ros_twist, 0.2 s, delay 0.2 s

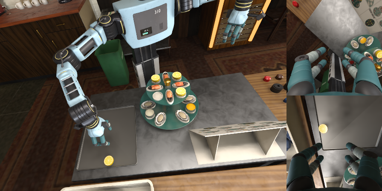R 501 -457 216, -1 2 -100, -93 37 1, 57, tips 19 -37 131, 19 37 131, -19 37 131, -19 -37 132. L 402 293 403, 0 0 -100, 44 -90 0, 41, tips 18 29 131, 19 -28 132, -19 -28 131, -19 29 131. Base. Camera 864 -310 824, -63 14 -77, 39 91 -15

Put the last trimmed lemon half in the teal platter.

right_twist: {linear: {x: 0.050, y: -0.062, z: -0.085}, angular: {x: 0.00, y: 0.00, z: 0.00}}
right_gripper: {position: 0.058}
right_thumb: {thumb_x: 0.000, thumb_y: 0.000, thumb_z: 0.000}
right_index: {index_x: 0.000, index_y: 0.000, index_z: 0.000}
right_middle: {middle_x: 0.000, middle_y: 0.000, middle_z: 0.000}
right_ring: {ring_x: 0.000, ring_y: 0.000, ring_z: 0.000}
left_twist: {linear: {x: 0.000, y: 0.000, z: 0.000}, angular: {x: 0.00, y: 0.00, z: 0.00}}
left_gripper: {position: 0.041}
left_thumb: {thumb_x: 0.000, thumb_y: 0.000, thumb_z: 0.000}
left_index: {index_x: 0.000, index_y: 0.000, index_z: 0.000}
left_middle: {middle_x: 0.000, middle_y: 0.000, middle_z: 0.000}
left_ring: {ring_x: 0.000, ring_y: 0.000, ring_z: 0.000}
cmd_vel: {linear: {x: 0.000, y: 0.000}, angular: {z: 0.00}}
